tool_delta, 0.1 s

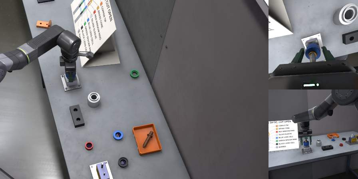R -118 1503 1025, 0 100 0, 12 0 -99, 65. Camera 1582, 10 84 53, 99 -12 0

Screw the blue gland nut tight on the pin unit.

R500500500500500500460
